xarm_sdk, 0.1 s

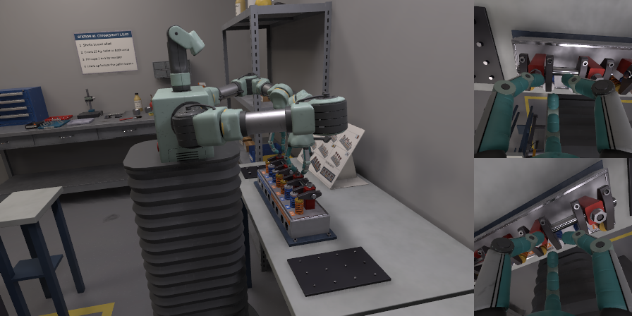R 422 -85 202, 0 0 -100, -84 -55 0, 30, tips 0 -23 146, 20 12 146, -20 11 146. L 424 140 202, 0 0 -100, 55 -84 0, 31, tips 0 23 147, 20 -12 146, -21 -11 147. Base. Camera 34 -1056 625, 15 93 -34, 98 -18 -6
right.set_servo_cartesian([422.4, -84.6, 202.1, 180.0, -0.2, -56.6])
right.set_gripper_position(182)
right.move_thumb(0.0, -23.1, 146.3)
right.move_index(20.1, 12.1, 146.4)
right.move_middle(-20.3, 11.3, 146.4)
left.set_servo_cartesian([424.0, 139.9, 202.5, 179.8, 0.1, 33.1])
left.set_gripper_position(183)
left.move_thumb(0.0, 23.2, 146.6)
left.move_index(19.7, -12.3, 146.1)
left.move_middle(-20.5, -11.3, 146.7)
base.move(0.0, 0.0, 0.0)

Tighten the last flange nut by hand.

right.set_servo_cartesian([423.2, -110.2, 201.8, 179.9, -0.2, -27.1])
right.move_thumb(0.0, -22.5, 146.4)
right.move_index(20.6, 12.3, 146.4)
right.move_middle(-20.4, 11.4, 146.4)
left.set_servo_cartesian([424.8, 114.5, 203.2, 179.9, 0.1, 68.1])
left.set_gripper_position(185)
left.move_thumb(0.0, 23.5, 146.7)
left.move_index(19.8, -12.3, 146.1)
left.move_middle(-21.1, -11.4, 146.6)
